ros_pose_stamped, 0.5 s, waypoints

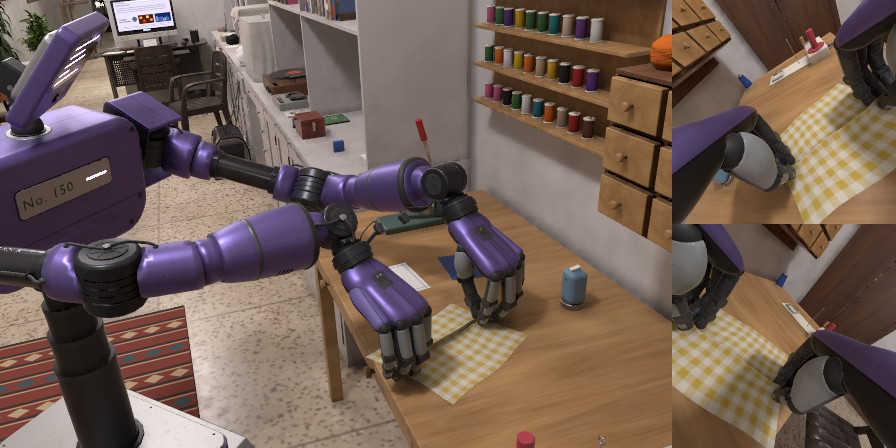R 966 152 27, 8 -2 -100, 95 -31 8, 0, tips 26 69 217, 37 95 219, 7 93 219, -22 94 213, -49 98 192. L 1063 385 29, 0 -1 -100, -91 41 -1, 0, tips 25 -64 218, 36 -89 220, 8 -88 218, -22 -88 213, -48 -92 191. Camera 1422 -812 860, -48 77 -42, 86 50 -9
right_pose: {position: {x: 0.9656, y: 0.1524, z: 0.0274}, orientation: {x: 0.810, y: 0.585, z: 0.025, w: 0.032}}
right_gripper: {position: 0.0000}
right_thumb: {thumb_x: 0.0265, thumb_y: 0.0685, thumb_z: 0.2170}
right_index: {index_x: 0.0369, index_y: 0.0952, index_z: 0.2193}
right_middle: {middle_x: 0.0070, middle_y: 0.0928, middle_z: 0.2186}
right_ring: {ring_x: -0.0221, ring_y: 0.0944, ring_z: 0.2128}
right_little: {little_x: -0.0491, little_y: 0.0981, little_z: 0.1917}
left_pose: {position: {x: 1.0626, y: 0.3849, z: 0.0290}, orientation: {x: 0.542, y: -0.840, z: 0.004, w: 0.001}}
left_gripper: {position: 0.0000}
left_thumb: {thumb_x: 0.0251, thumb_y: -0.0641, thumb_z: 0.2180}
left_index: {index_x: 0.0363, index_y: -0.0893, index_z: 0.2200}
left_middle: {middle_x: 0.0075, middle_y: -0.0883, middle_z: 0.2181}
left_ring: {ring_x: -0.0216, ring_y: -0.0879, ring_z: 0.2130}
left_little: {little_x: -0.0480, little_y: -0.0918, little_z: 0.1910}

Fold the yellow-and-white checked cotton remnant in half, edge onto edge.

right_pose: {position: {x: 0.9719, y: 0.1509, z: 0.0278}, orientation: {x: 0.808, y: 0.587, z: 0.036, w: 0.049}}
right_gripper: {position: 0.0398}
right_thumb: {thumb_x: 0.0260, thumb_y: 0.0450, thumb_z: 0.2179}
right_index: {index_x: 0.0365, index_y: 0.1121, index_z: 0.2191}
right_middle: {middle_x: 0.0065, middle_y: 0.1115, middle_z: 0.2193}
right_ring: {ring_x: -0.0215, ring_y: 0.1113, ring_z: 0.2133}
right_little: {little_x: -0.0479, little_y: 0.1156, little_z: 0.1912}
left_pose: {position: {x: 1.0634, y: 0.3860, z: 0.0244}, orientation: {x: 0.542, y: -0.840, z: 0.004, w: 0.000}}
left_thumb: {thumb_x: 0.0290, thumb_y: -0.0933, thumb_z: 0.2074}
left_index: {index_x: 0.0348, index_y: -0.0723, index_z: 0.2132}
left_middle: {middle_x: 0.0074, middle_y: -0.0839, middle_z: 0.2158}
left_ring: {ring_x: -0.0216, ring_y: -0.0886, ring_z: 0.2130}
left_little: {little_x: -0.0480, little_y: -0.0920, little_z: 0.1910}
